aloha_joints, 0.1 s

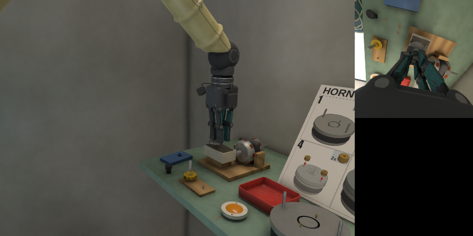R joints 144 -13 -1 96 15 -48 91, 779 -122 111, -1 0 -100, 100 -7 -1, 13. Torso joints 505. Camera 204 -655 367, 59 76 -26, 79 -61 0
[2.505, -0.224, -0.023, 1.680, 0.256, -0.841, 1.583, 0.11, 0.505]

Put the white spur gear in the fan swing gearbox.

[2.490, -0.205, -0.001, 1.670, 0.226, -0.825, 1.638, 0.06, 0.505]
